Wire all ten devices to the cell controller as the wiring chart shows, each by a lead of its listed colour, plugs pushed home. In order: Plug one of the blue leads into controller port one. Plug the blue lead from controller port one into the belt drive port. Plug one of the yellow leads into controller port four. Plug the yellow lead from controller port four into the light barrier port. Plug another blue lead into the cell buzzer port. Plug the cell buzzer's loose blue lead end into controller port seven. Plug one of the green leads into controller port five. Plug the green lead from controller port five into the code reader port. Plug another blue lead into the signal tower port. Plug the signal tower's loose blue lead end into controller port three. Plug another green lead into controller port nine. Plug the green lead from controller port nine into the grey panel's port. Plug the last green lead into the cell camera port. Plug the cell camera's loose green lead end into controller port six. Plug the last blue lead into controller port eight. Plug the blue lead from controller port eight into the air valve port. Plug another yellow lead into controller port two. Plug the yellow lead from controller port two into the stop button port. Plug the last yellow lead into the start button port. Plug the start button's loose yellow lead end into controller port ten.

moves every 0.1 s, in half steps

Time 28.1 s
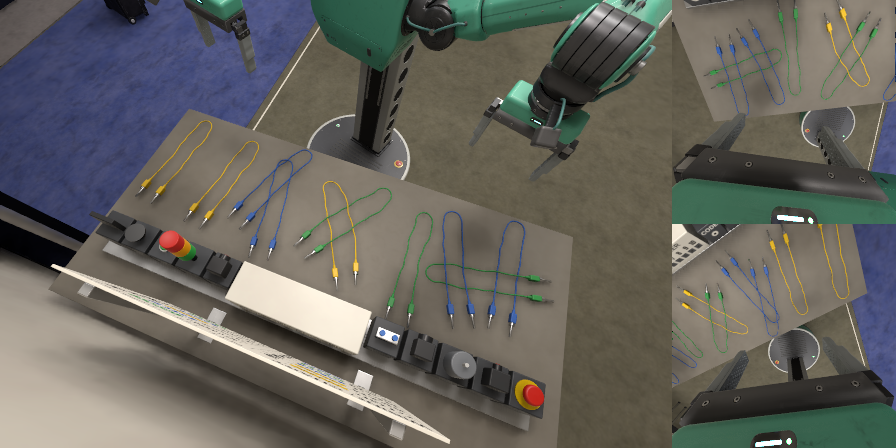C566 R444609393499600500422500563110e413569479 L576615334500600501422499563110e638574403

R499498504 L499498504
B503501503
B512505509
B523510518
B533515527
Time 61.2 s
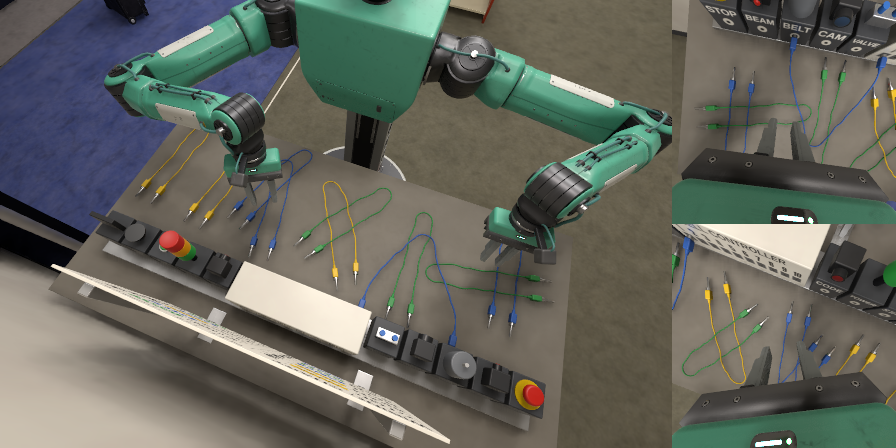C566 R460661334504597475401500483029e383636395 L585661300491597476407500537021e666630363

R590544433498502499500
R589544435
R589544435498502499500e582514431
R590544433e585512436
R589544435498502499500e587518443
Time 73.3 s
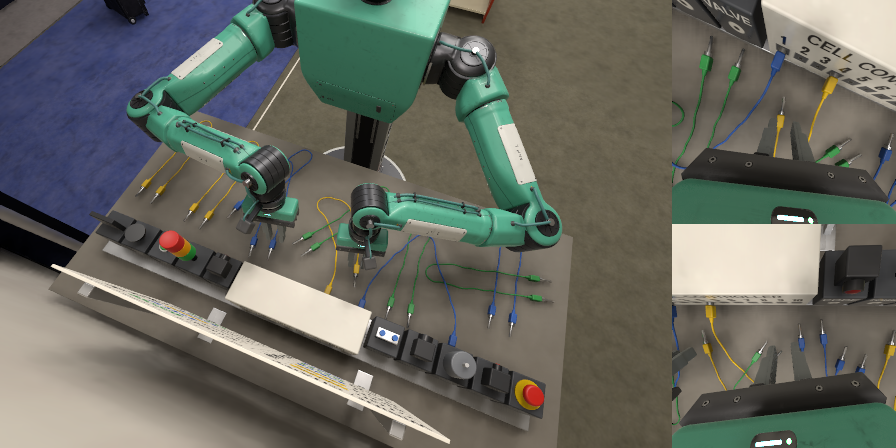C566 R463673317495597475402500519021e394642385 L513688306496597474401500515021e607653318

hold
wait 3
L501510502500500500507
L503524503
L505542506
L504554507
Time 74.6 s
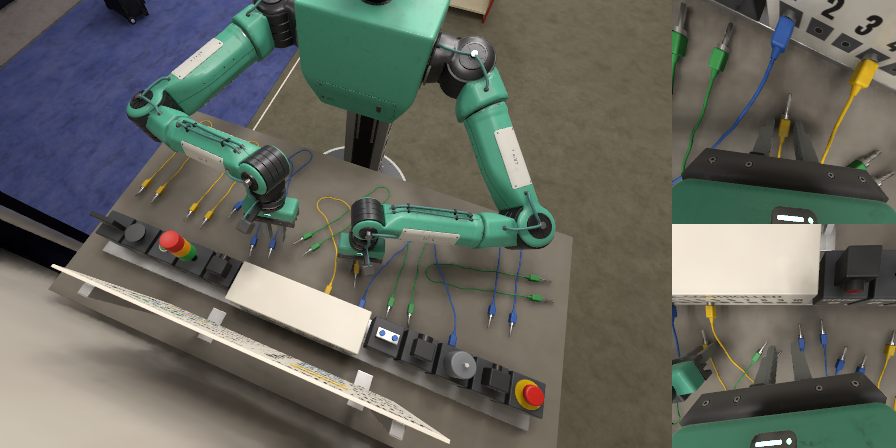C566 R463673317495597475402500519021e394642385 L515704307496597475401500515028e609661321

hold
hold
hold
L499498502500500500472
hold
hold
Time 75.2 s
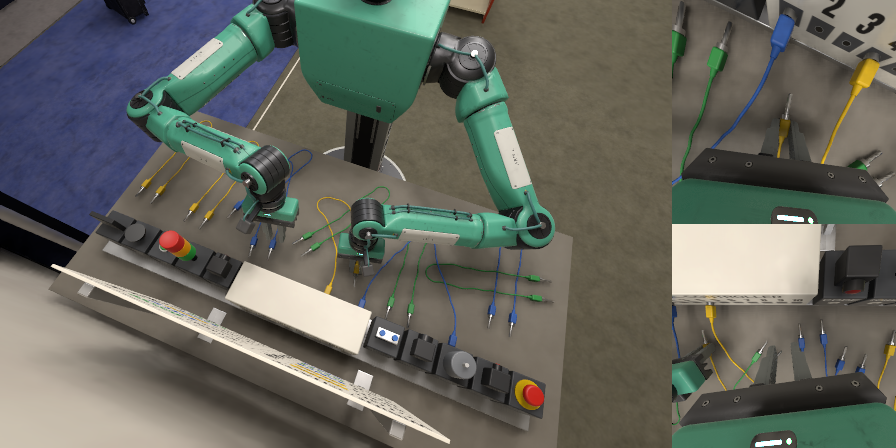C566 R463673317495597475402500519021e394642385 L515704307496597475401500515014e609661322

hold
L501490502
L501476502
L499452502e495474490
L499426502
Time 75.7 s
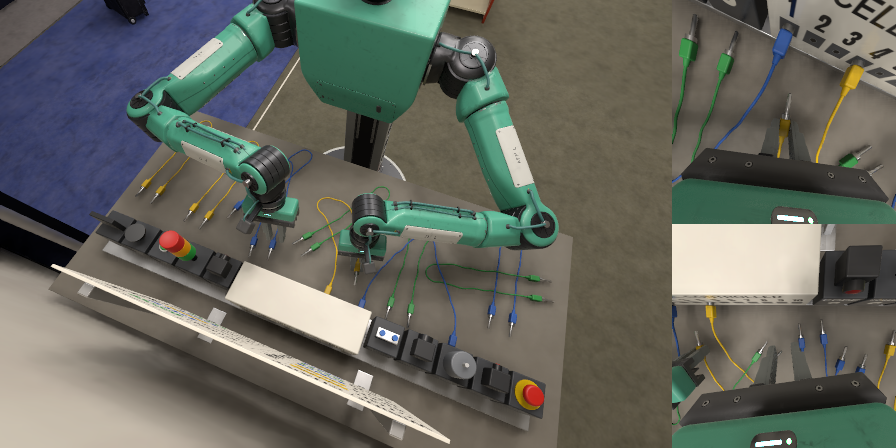C566 R463673317495597475402500519021e394642385 L515697307496597474401500515014e609658321

L507414498500502500500
L521416494
L545436482501504498500
L572462470500506500500
L591484461500508500500
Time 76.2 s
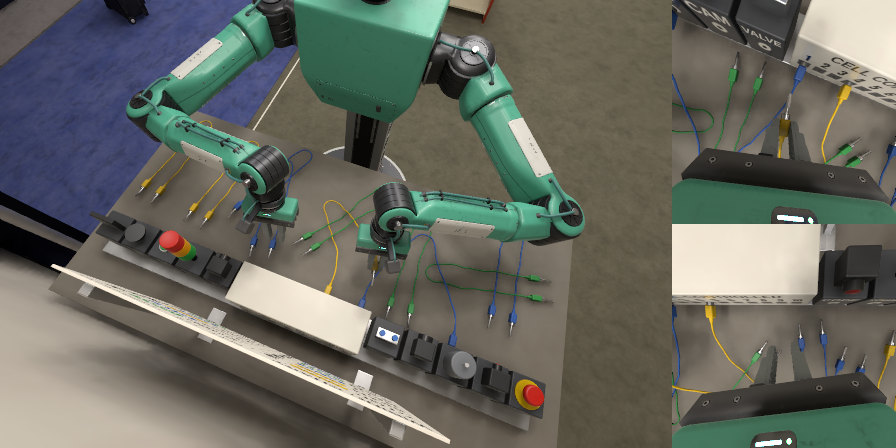C566 R463673317495597475402500519021e394642385 L527681301495597475402500519014e617649321

L601496456500508500500
L606500455500508500500e593478552
L606502455498508499500e590472555
L606500455498508499500
L606500453501508498500
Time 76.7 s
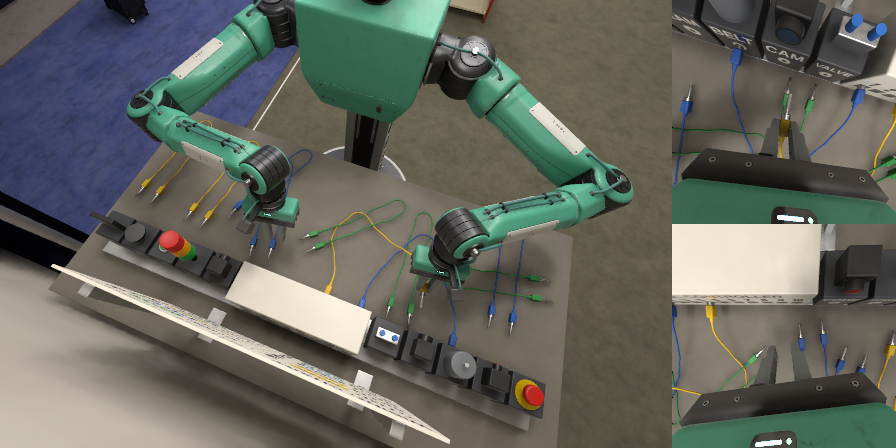C566 R463673317495597475402500519021e394642385 L555682288493597475404500527014e642643336

L606500455501508498500
L606500453498508499500
L604500455498508499500
L603500456498508499500
L593506455500506500500
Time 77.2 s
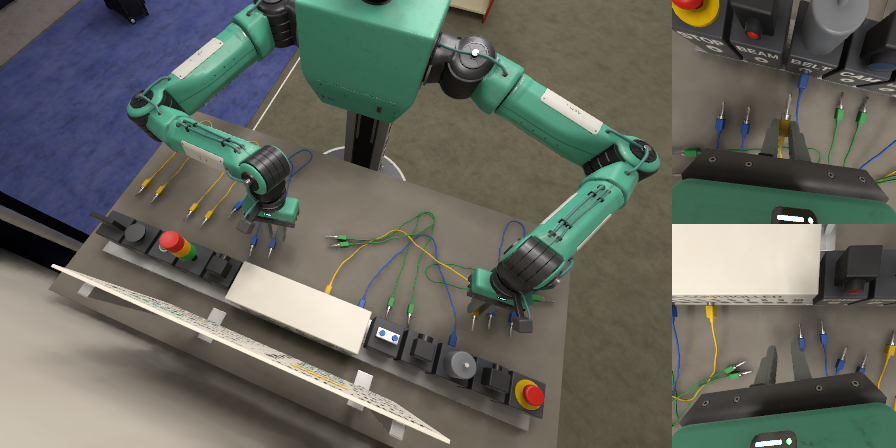C566 R463673317495597475402500519021e394642385 L584683275491597476406500534014e657638350

L575516454500506500500
L546530458
L518540462499502498500
L499538470
L494528479
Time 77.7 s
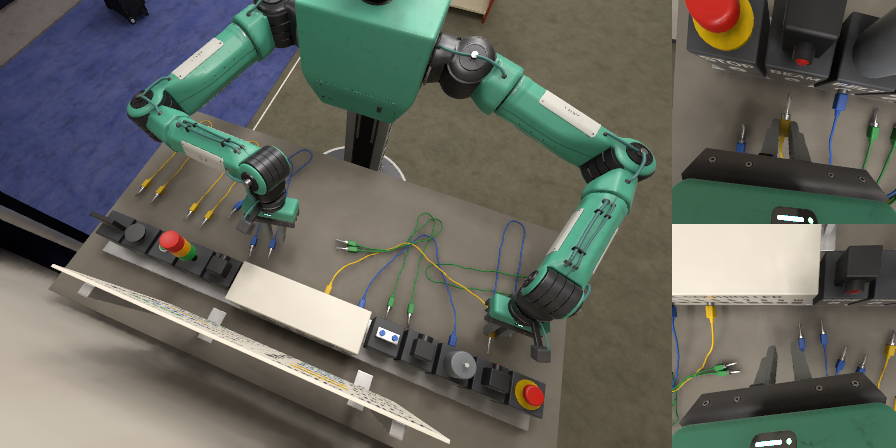C566 R463673317495597475402500519021e393642385 L592692264491597476407500537014e657640350

L495514490
hold
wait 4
L498496501
hold
hold
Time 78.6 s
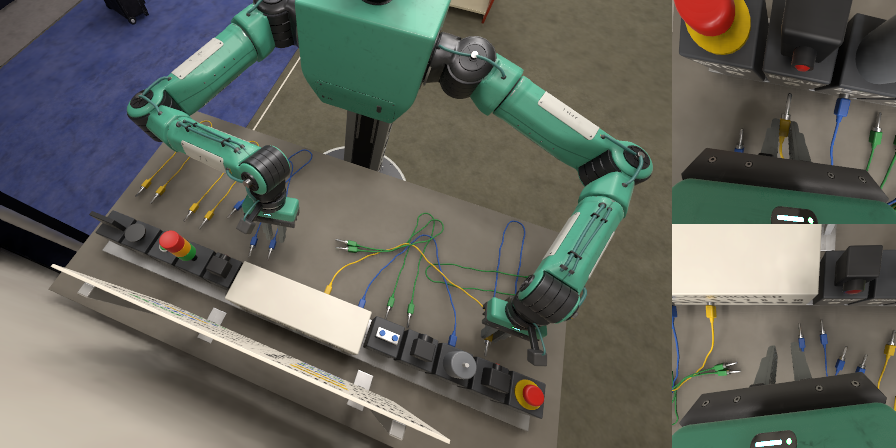C566 R463673317495597475402500519021e394642385 L591693263491597476407501536014e656641349

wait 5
L498500499499502502500
L495502496497502503500
L494502492
L493498488e486500483
L492496485
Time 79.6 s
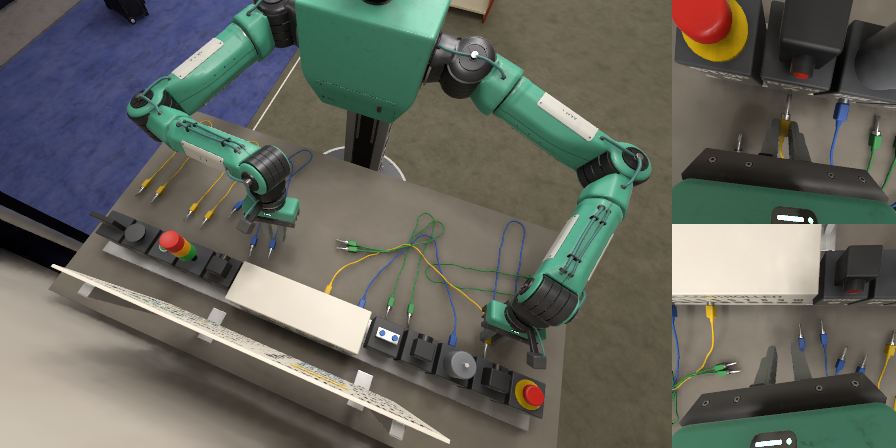C566 R463673317495597475402500519021e394642385 L590694261490596475407500537014e655641348

L493496488
L495498494
L496496499
hold
hold
L495496494
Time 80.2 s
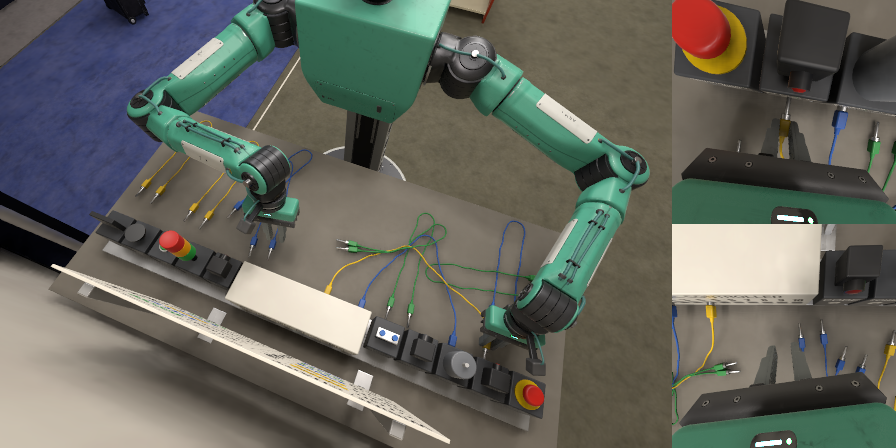C566 R463673317495597475402500519021e394642385 L590694259490596475407500537014e653641346

L491496487
L491496483
L489496480
L489496480
L489496480
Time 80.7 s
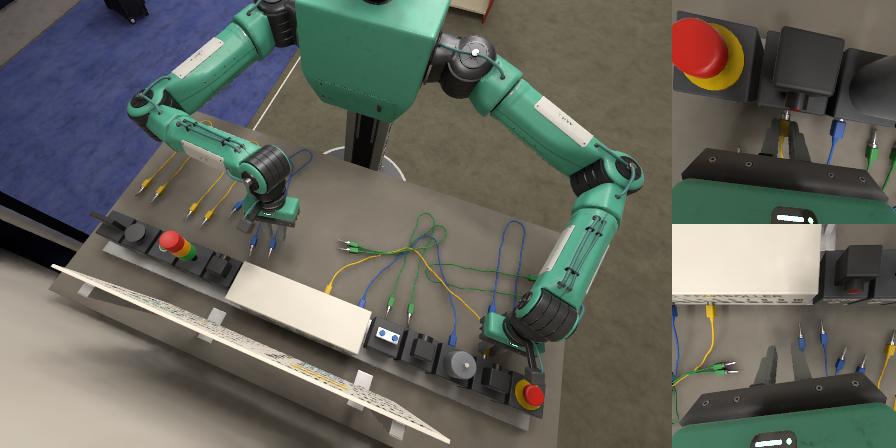C566 R464673317495597474402500519021e394642385 L588694255490597476407500537014e650643343

L490496478
L491496481
L492496485
hold
L494496492
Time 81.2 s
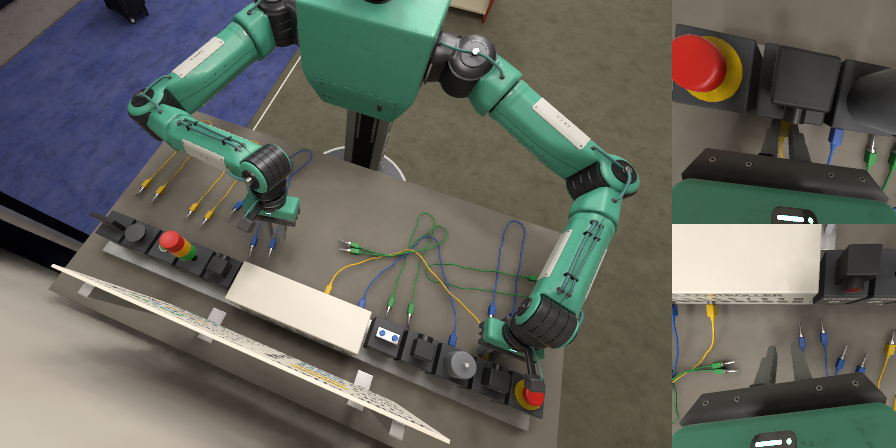C566 R464673317495597474402500519021e394642385 L587694253490597477407500537014e648644341

L497496497
L498496499
hold
hold
hold
L499498502500500500500
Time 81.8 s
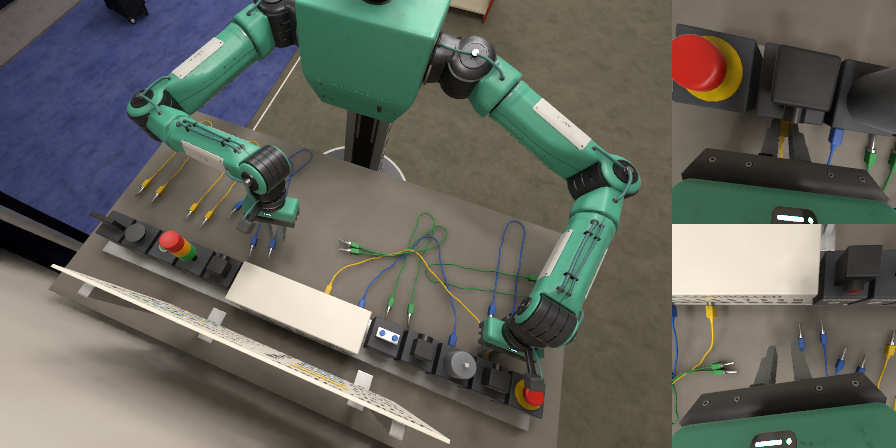C566 R463673317495597475402500519021e393642385 L587694253490597476407500537014e649643342

hold
hold
hold
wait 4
R497500503 L499496502500500500510
R485504508 L499496502500500500507
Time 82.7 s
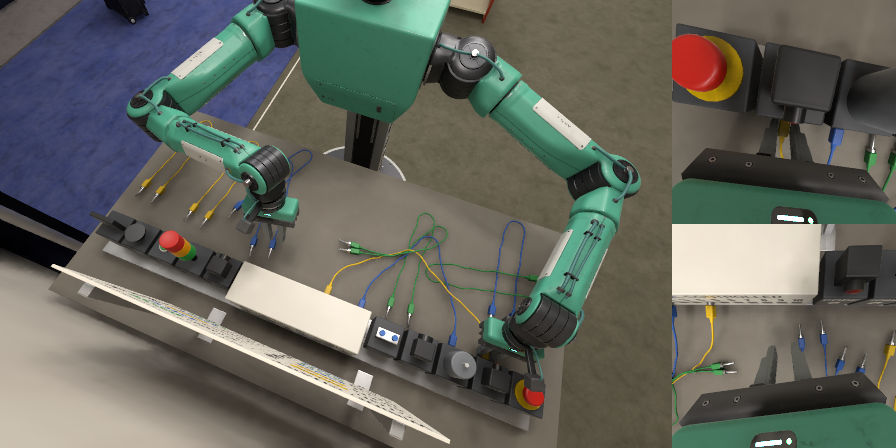C566 R463673317495597475402500519021e393642385 L588694253490597476407500537024e649643342

R468510517 L499498504
R437522529500498500500
R413536538 L499496504
R415544537500498500500
R435544528
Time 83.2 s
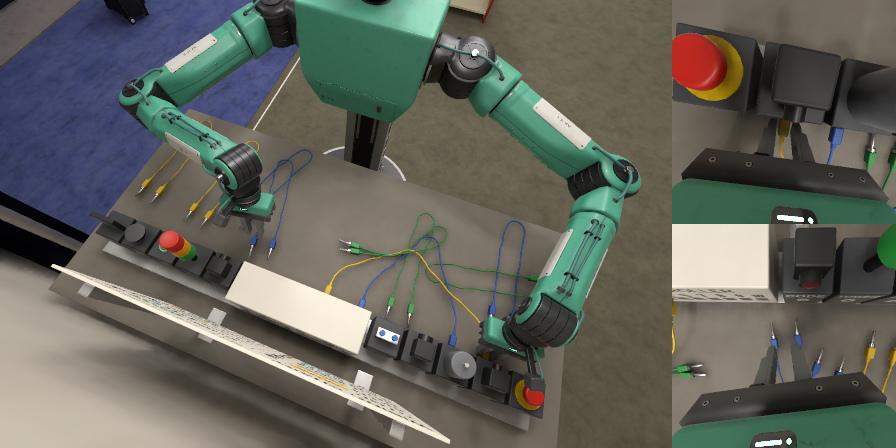C566 R447681324495597474402500518021e382646399 L587694253490597476407500537021e649643342

R464536516500498500500 L500490500498500499500
R487524509 L499480502498500501500
R496512505 L501464509498500501500
L504450516
L509438526
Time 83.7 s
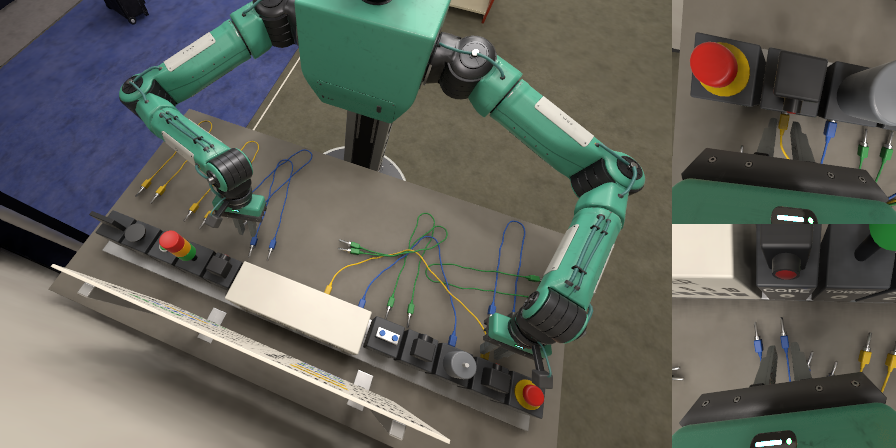C566 R442687326496597474401500517021e379649405 L588687255490596475407500537021e650641343

R499498502 L514436538
L521440561
L529444582
L538444600
L540448607
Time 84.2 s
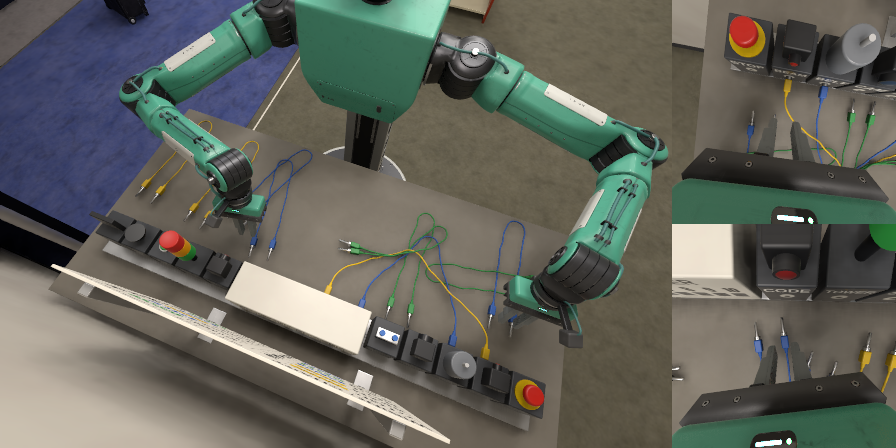C566 R442687326496597475401500517021e379649405 L595672272490596474407500537021e662634356

L539452604
L533456596
L523468568
L516480545
L506492521
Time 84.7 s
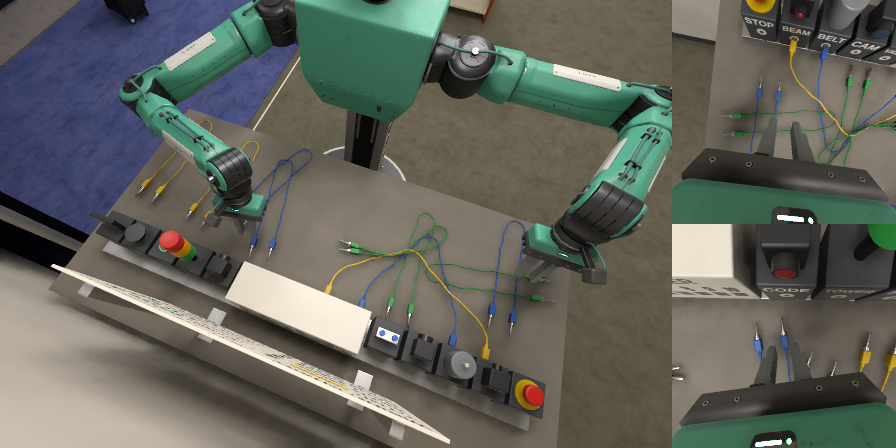C566 R442687326496597474401500517021e379649405 L603662293490596474407500537021e671625375

hold
hold
hold
R499508504500502500507 L499496504
R499522502
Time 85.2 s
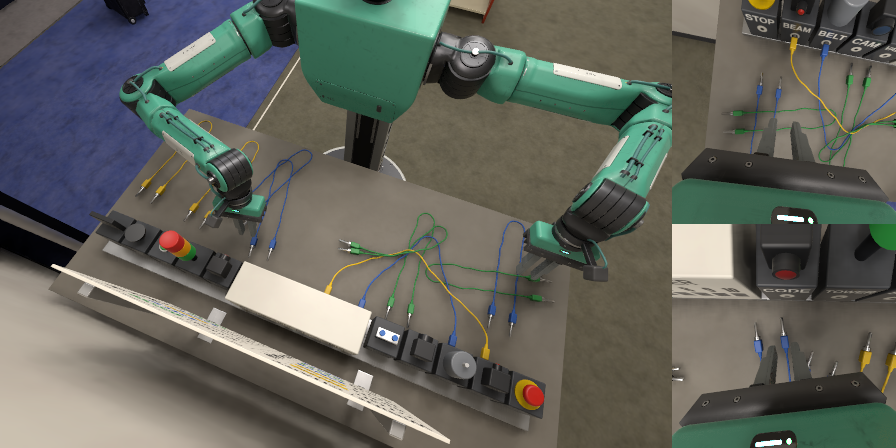C566 R442688326495597475402500517024e379649405 L603662293490596475407500537021e672624375

R500540500500502500500e501514502
R501554498500504500500e503520503
R501554498e505526504
R500546500e503522505
R499530502
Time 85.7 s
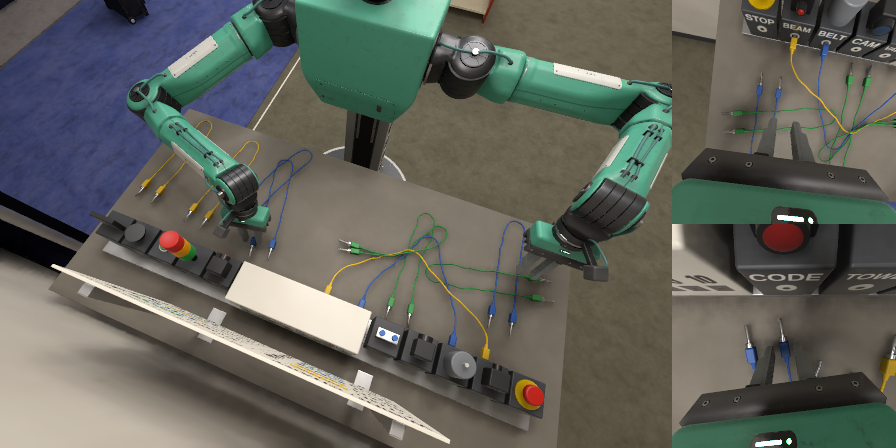C566 R442700325495597475402500519028e380655405 L603662293490596475407500537021e672624375

R499518504
hold
hold
hold
hold
R499498502498500499472
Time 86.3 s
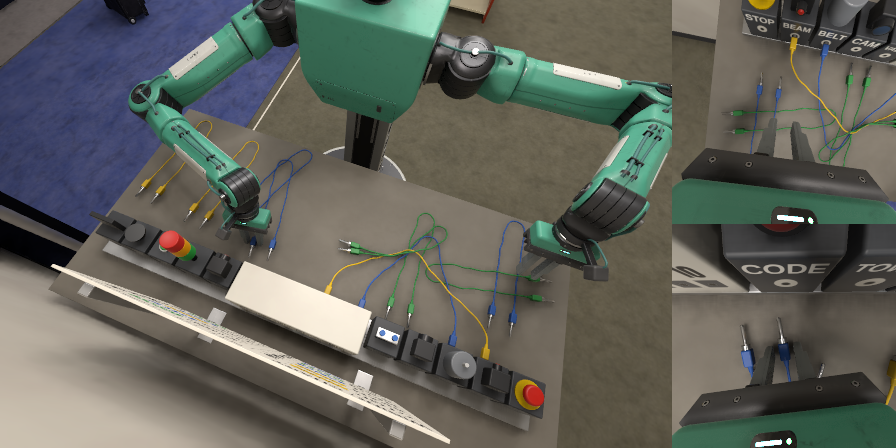C566 R442703325495597475402500519028e380656406 L603662293490596475407500537021e672625375

hold
hold
hold
R499496502
R498486501
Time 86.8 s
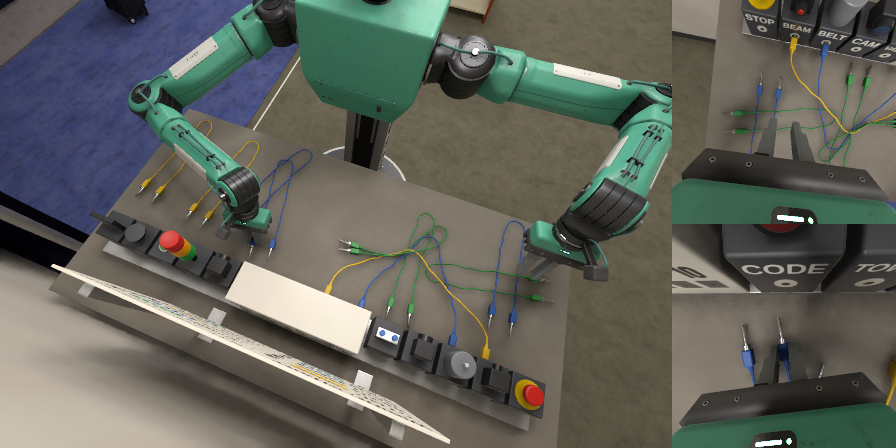C566 R442703325495597474402500519014e380656406 L603662293490596475407500537021e672625375

R498470501
R499446502
R497424503
R487416509500502500500
R470426516500504500500
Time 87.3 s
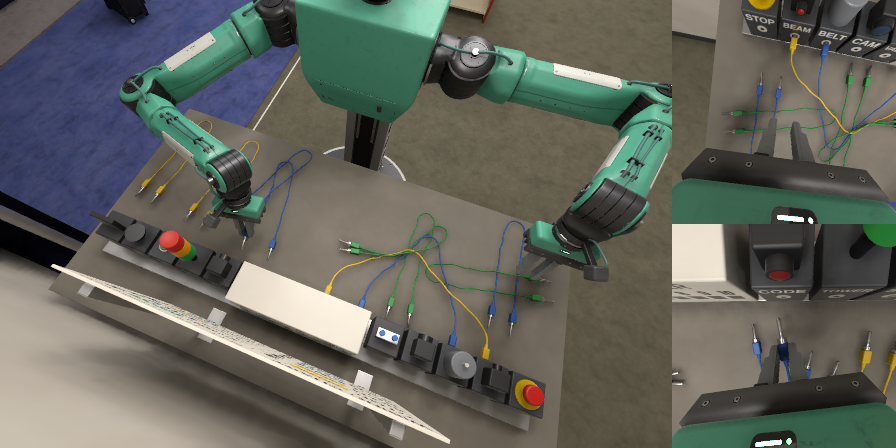C566 R440686326495596474402500520014e379649405 L603662293490596475407500537021e672625375

R444450527500506500500e472470537
R419474538500508500500e462476562
R404492546500508500500
R399500550500508500500
R397502550500510500500
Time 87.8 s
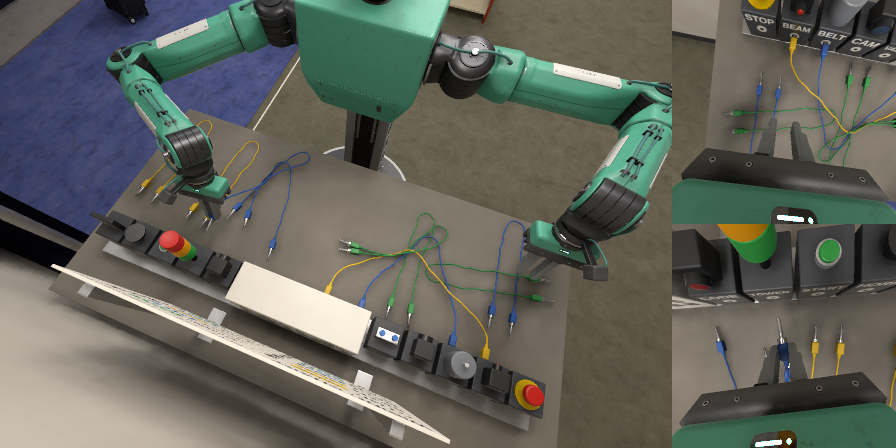C566 R417681337493596474404500527014e369644423 L603662293490596475407500537021e672624375

R397500550500510500500
R397502550502510501500
R400504547502510501500e480480584
R410514533500510500500e488486565
R430522516
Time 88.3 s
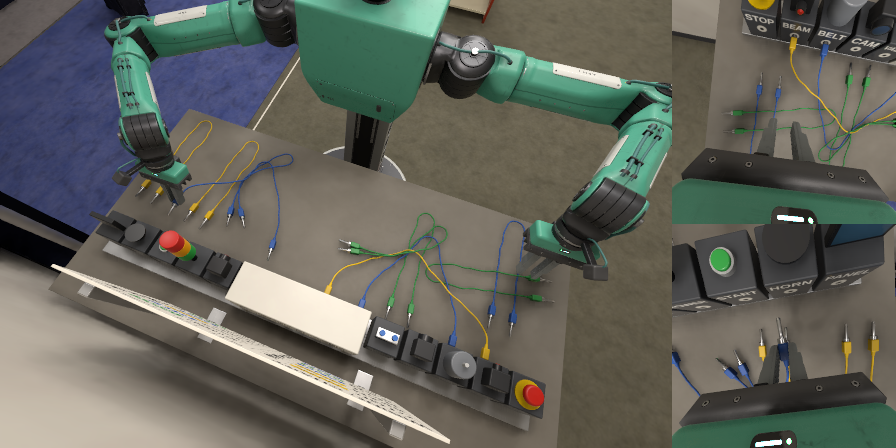C566 R391683348491597476407501536014e363641446 L603662294490596475407500537021e672625375

R451536495500504500500
R470542480
R486536479
R494522486
R497510495
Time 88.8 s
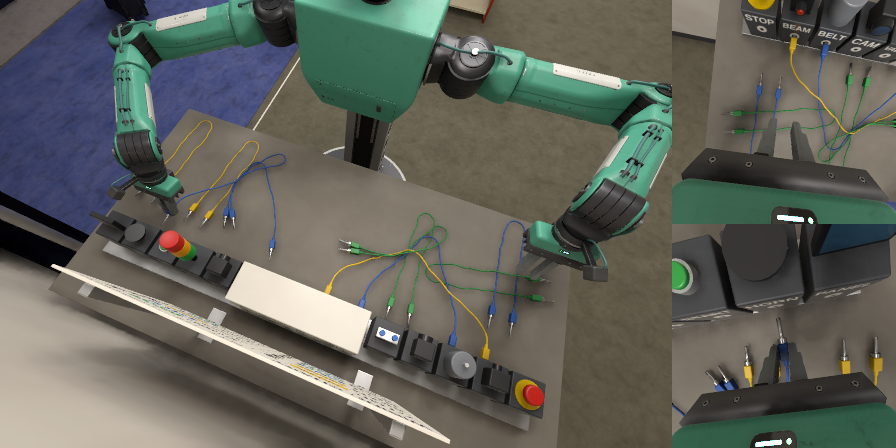C566 R385692344491597476407501537014e363644446 L603662293490596475407500537021e671625375

hold
hold
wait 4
R501496498
R500496494
R496498486
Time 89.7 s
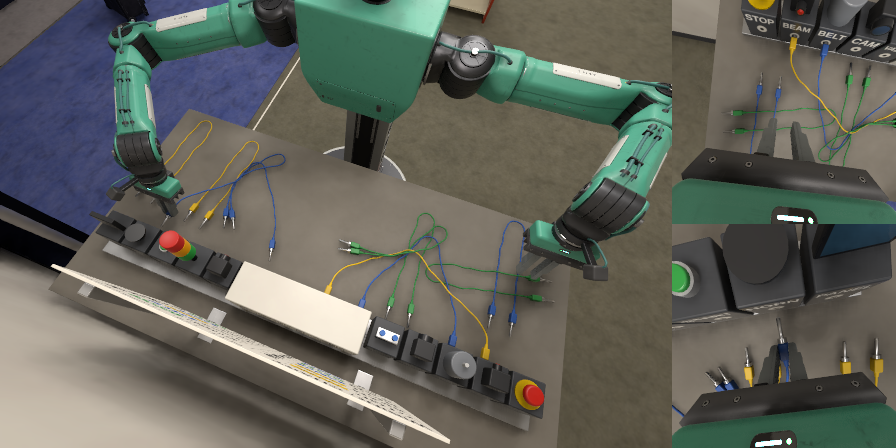C566 R385692343491597476407501537014e364644445 L603662293490596475407500537021e671625375

R493498483
R493498483
R494498486499500502500
hold
hold
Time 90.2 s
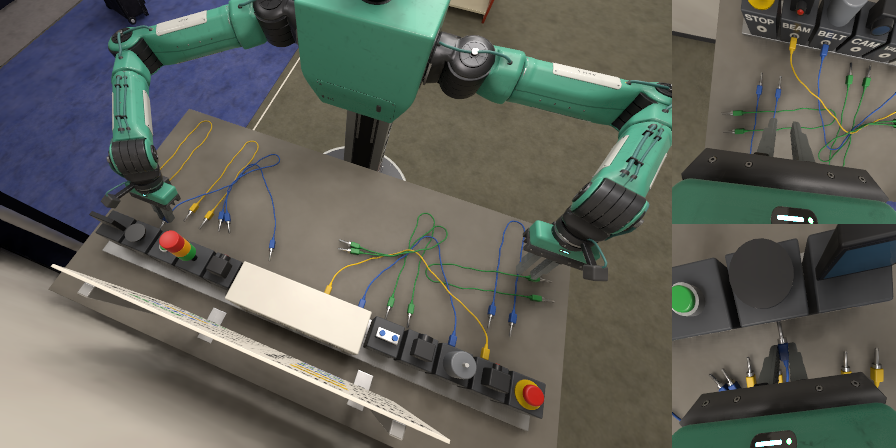C566 R383692339490597476407500537014e364645442 L603662293490596475407500537021e671625375

hold
hold
R496496493
R495496484
R493498481
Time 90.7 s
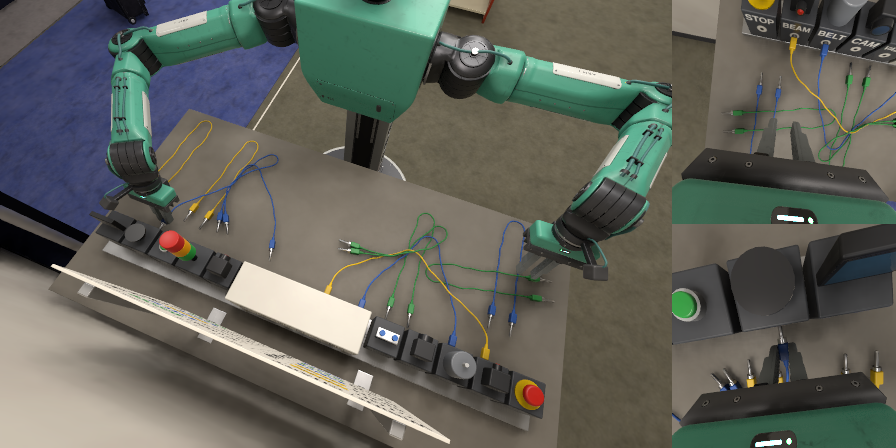C566 R383692338490597477407500537014e365645440 L603662294490596475407500537021e672625375

R492498479
R492498479
R492498479
R489498474
R486498471
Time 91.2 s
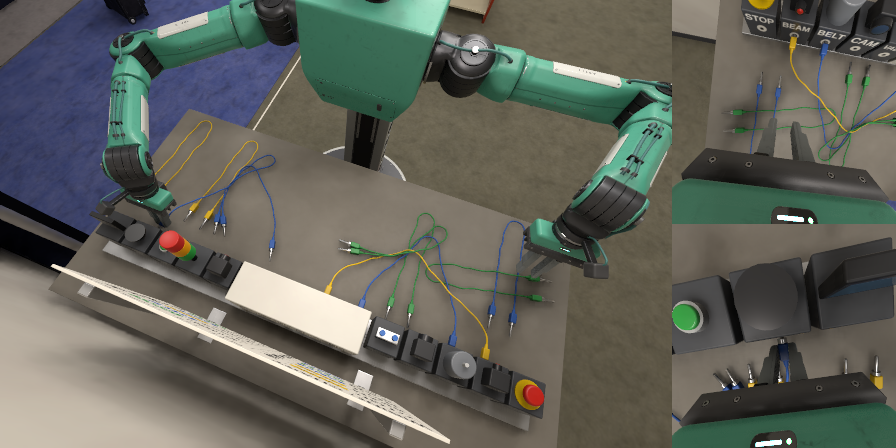C566 R382692335491597477407500537014e365646437 L603661294490596475407500537021e671625375

R491498476
R494498486
R497498491
R499498498
hold
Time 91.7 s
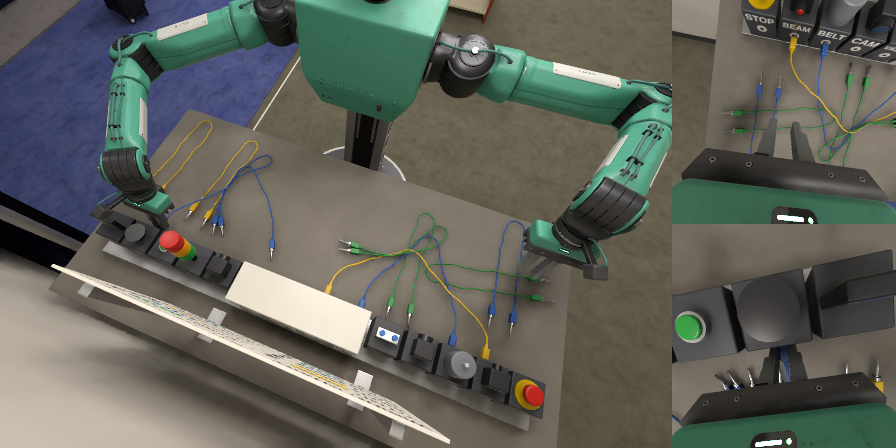C566 R381692333491597477407500537014e366646436 L603662294490596475407500537021e671625375

hold
hold
hold
hold
hold
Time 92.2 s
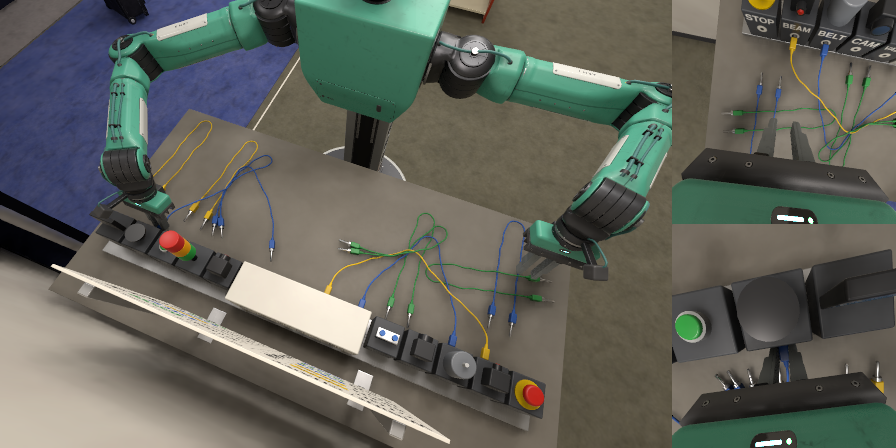C566 R381692333490597477407500537014e365646436 L603662293490596475407500537021e671625375

hold
hold
hold
hold
R499498502500500500500
